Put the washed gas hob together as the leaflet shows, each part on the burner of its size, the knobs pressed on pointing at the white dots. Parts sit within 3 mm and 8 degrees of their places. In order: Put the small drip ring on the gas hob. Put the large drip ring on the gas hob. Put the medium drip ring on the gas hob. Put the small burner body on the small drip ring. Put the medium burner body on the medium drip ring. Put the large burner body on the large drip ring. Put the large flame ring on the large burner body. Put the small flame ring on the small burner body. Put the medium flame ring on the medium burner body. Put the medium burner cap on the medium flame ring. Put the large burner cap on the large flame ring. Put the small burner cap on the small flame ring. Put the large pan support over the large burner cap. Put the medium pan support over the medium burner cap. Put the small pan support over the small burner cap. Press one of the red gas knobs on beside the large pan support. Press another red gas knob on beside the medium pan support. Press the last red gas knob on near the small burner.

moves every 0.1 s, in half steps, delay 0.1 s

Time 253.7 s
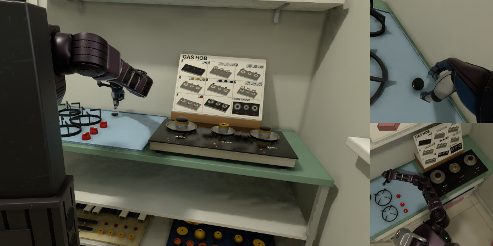C519 R413593562501600500480500598046t512510605i520569606m505568606r492534555l482533550e461547484

R494536502
R500526500
R500514500
hold
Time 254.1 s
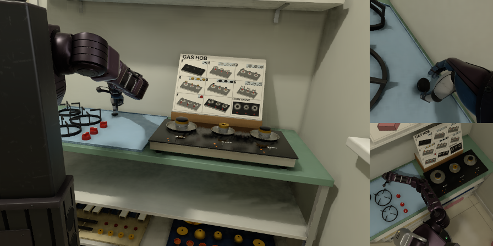C519 R412600563501600501480499598046t512510605i520569606m505568606r492534555l482533550e456550484

hold
hold
R499502496e504496502
R499506496
R500510497
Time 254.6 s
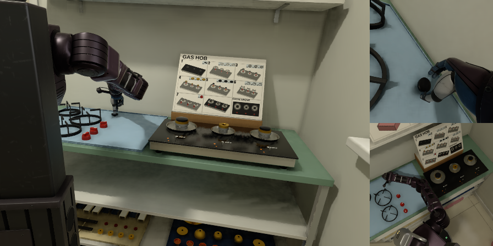C519 R412600563501600501480499598046t512510605i520569606m505568606r492534555l482533550e456550484

R500510497
R499510496
R497506497
hold
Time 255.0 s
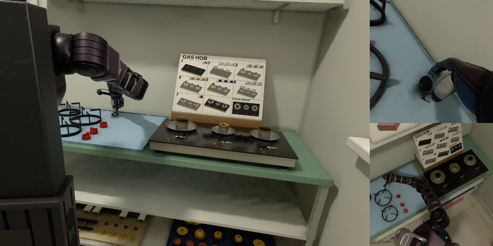C519 R412602563501600501480499598046t512510605i520569606m505568606r492534555l482533550e456550484

R499500498
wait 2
R500500500
Rt500506500i500495500m500494500
R500500500
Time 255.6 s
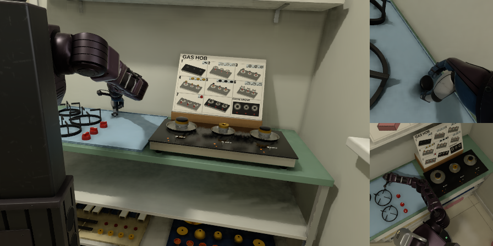C519 R412603563501600501480499598046t512510605i520569606m505568606r492534555l482533550e456550483

Rt500506500m500494500
Rt500505500i500494500m500494500
Rt500504500i500493500m500494500
Rt500504500i500493500m500494500
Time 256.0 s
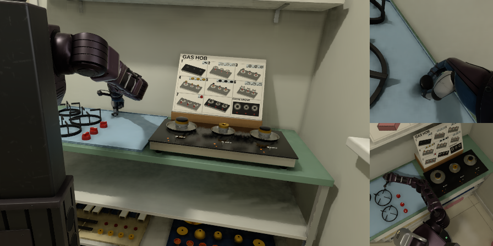C519 R413603563501600501480499598033t513516605i520563606m505561606r492534555l482533550e456550483

Rt500501499i500497499m500499499
Rt501507499i499496499m500497499r500500499
Rt501514497i499494498m500496498r500500497l501501498
Rt502518496i499492498m500493498
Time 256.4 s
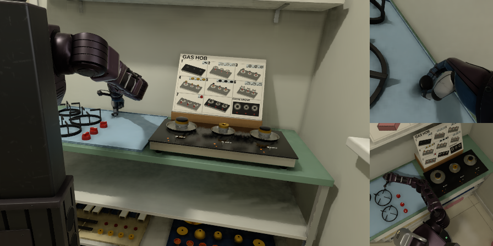C519 R413603563501600501480499598031t512516605i520560606m505558605r492534555l482533550e456550483

Ri499491498
Ri499490498r500500498l500500498
Rr500500498
Rr500500498l500500498
R497498497
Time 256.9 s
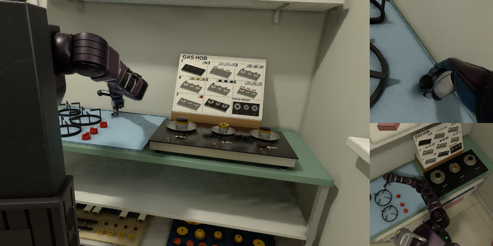C519 R413603563501600501480499598028t513518604i521560606m505557605r492534551l482533547e456550483

Rr500500498l500500498
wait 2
R500494497r500501498l500501499
R500488497
R499482498
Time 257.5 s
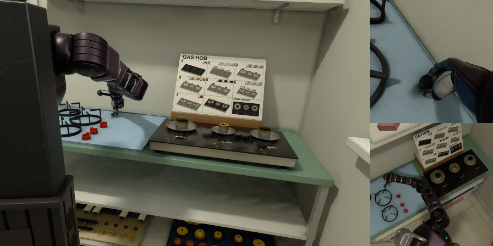C519 R413603563501600501480499598028t513518604i521560606m505557605r492535548l482534544e456551483

R497478497
R497476497r499501499l500501499
R499476498
R499480498
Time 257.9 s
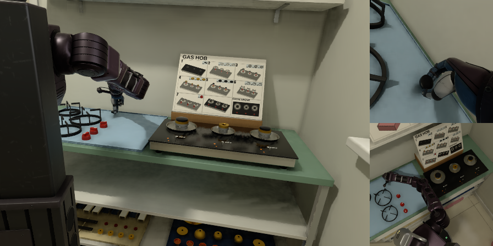C519 R413599563501600501480499598028t513518604i521560606m505557605r492536547l482535543e457549484

R499484498
R497490497
hold
hold
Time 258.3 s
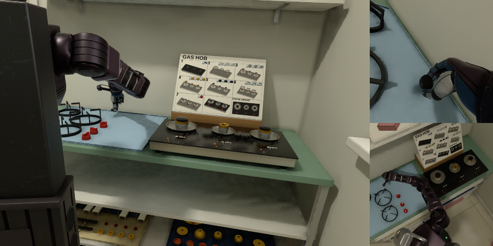C519 R412597563501600501480499598028t513518604i521560606m505557605r491536547l482535543e458548484

R499498498
hold
R499492498
R500484497
R502470496
R502460490
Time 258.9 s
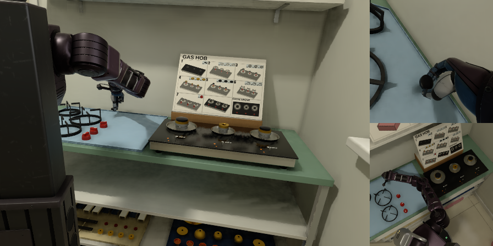C519 R413595563501600501480499598028t513518604i521560606m505557605r491536547l482535543e458548484

R510448484500498500500
R521442478
R536438468500494500500
R550442457500490500500
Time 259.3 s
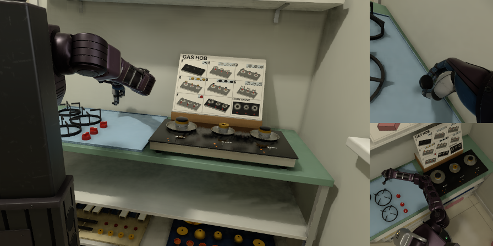C519 R416585560501600501479499598028t513518604i521560606m505557605r491536547l482535543e463545484

R564448448500486500500e586474466
R570458443500486500500
R574466439499484498500
R577474437497482500500
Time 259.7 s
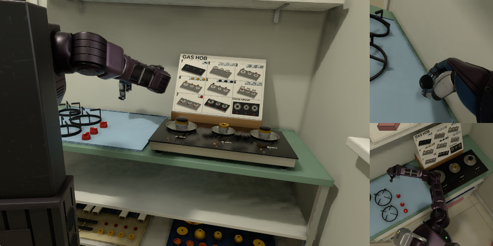C519 R428576551501600502471498596028t513518604i521560606m505557605r491536547l482535543e478541478

R579478436498482501500
R576484435498484501500
R575488437500484500500
R568494442499486498500
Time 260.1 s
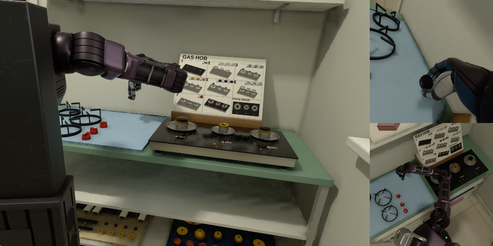C519 R442573538501600502461499592028t513518604i521560606m505557605r491536547l482535543e494537466

R560496451500486500500
R553498457498488501500
R546498462498490501500
R540498467499492498500
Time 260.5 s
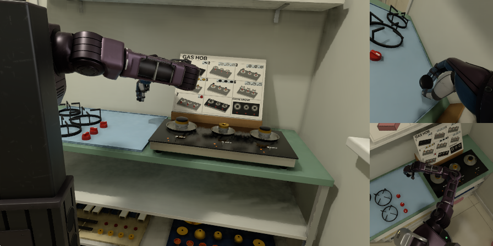C519 R454572529500600502453499588028t513518604i521560606m505557605r491536547l482535543e504532454

R534496472499492498500
R528498477500494500500
R520498484500496500500
hold
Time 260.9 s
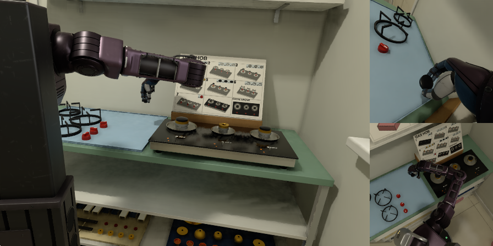C519 R461572524501600502449499586028t513518604i521560606m505557605r491536547l482535543e509528447

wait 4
R499500498
hold
Rt502516497i498489498
R497500500
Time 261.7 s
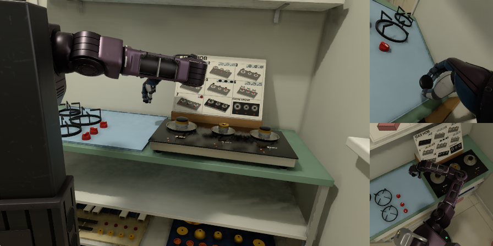C519 R462572523501600502449499586028t513518604i521560606m505557605r491536547l482535543e509527446

hold
hold
B500499499
B497493493
